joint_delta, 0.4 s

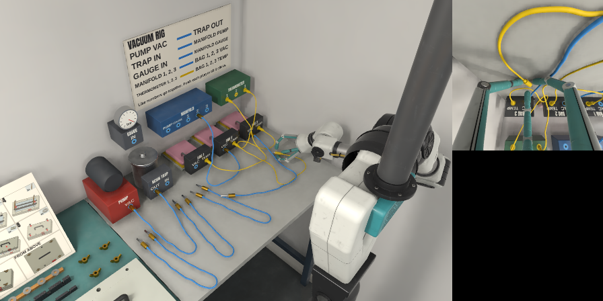R joints -16 48 -1 97 37 -34 -48, 542 -548 17, 71 -1 -70, 36 86 35, 25, tips 0 -19 199, 17 10 199, -17 10 200. Torso joints 532. Base. Camera -149 555 1101, 51 -57 -64, -74 -67 0

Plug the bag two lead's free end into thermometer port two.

R508498499490514497485501t500498501i500500500m500500500 B500500500
